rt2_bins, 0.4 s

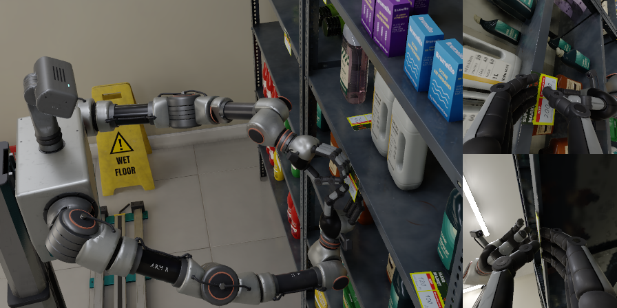R 763 -279 1237, 26 2 96, 96 -10 -26, 0, tips 0 -9 144, 23 8 147, 0 8 146, -23 8 147. L 740 -279 1291, 64 -70 -33, -49 -4 -87, 7, tips 0 13 145, 23 -11 147, 0 -11 146, -23 -11 147. Base. Camera 219 -1418 2306, 17 78 -60, 96 -26 -6

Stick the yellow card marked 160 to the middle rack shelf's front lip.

0 128 128 128 128 128 128 255 128 128 128 128 128 128 128 128 128 128 128 128 135 128 128 128 128 128 240 128 128 128 128 128 128 128 128 128 128 128 128 128 128 128
